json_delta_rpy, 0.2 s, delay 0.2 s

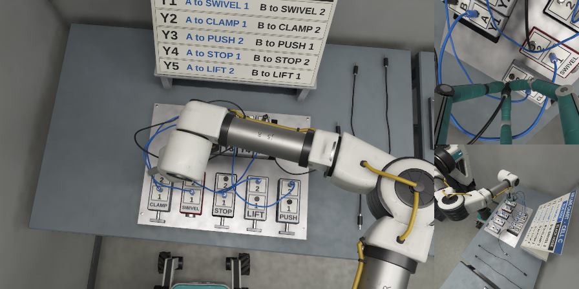R 489 60 154, 14 23 -96, -99 10 -12, 7, tips 0 -10 198, 10 5 198, -9 4 198. Base. Camera 310 -67 1083, 24 1 -97, 2 -100 -1

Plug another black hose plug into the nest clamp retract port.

{"arm": {"position": {"x": -0.7, "y": 7.8, "z": -14.0}, "grip": 0.00}}
